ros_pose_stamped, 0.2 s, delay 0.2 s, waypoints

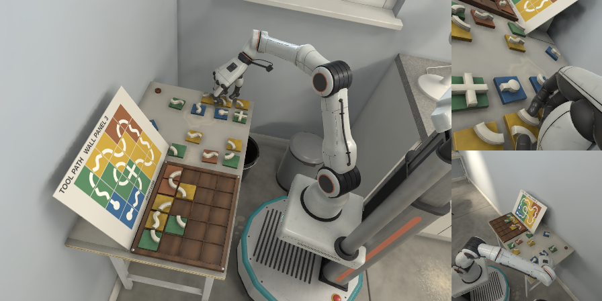R 589 -253 8, 3 5 -100, 56 83 6, 18, tips 24 39 154, 24 96 156, 9 62 99, -14 57 88, -30 57 79. Base. Camera 312 756 930, 14 -62 -77, -93 -35 11
pose: {position: {x: 0.5888, y: -0.2532, z: 0.0081}, orientation: {x: 0.292, y: 0.956, z: 0.030, w: 0.008}}
gripper: {position: 0.0184}
thumb: {thumb_x: 0.0240, thumb_y: 0.0391, thumb_z: 0.1538}
index: {index_x: 0.0240, index_y: 0.0956, index_z: 0.1559}
middle: {middle_x: 0.0090, middle_y: 0.0621, middle_z: 0.0987}
ring: {ring_x: -0.0136, ring_y: 0.0572, ring_z: 0.0879}
little: {little_x: -0.0295, little_y: 0.0568, little_z: 0.0791}
base: {forward: 0.0000, left: 0.0000, turn_left: 0.000}

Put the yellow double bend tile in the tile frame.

pose: {position: {x: 0.5891, y: -0.2521, z: 0.0237}, orientation: {x: 0.291, y: 0.956, z: 0.028, w: 0.006}}
gripper: {position: 0.0037}
thumb: {thumb_x: 0.0241, thumb_y: 0.0459, thumb_z: 0.1522}
index: {index_x: 0.0250, index_y: 0.0890, index_z: 0.1545}
middle: {middle_x: 0.0091, middle_y: 0.0621, middle_z: 0.0923}
ring: {ring_x: -0.0141, ring_y: 0.0582, ring_z: 0.0817}
little: {little_x: -0.0297, little_y: 0.0576, little_z: 0.0753}
base: {forward: 0.0003, left: 0.0000, turn_left: 0.000}
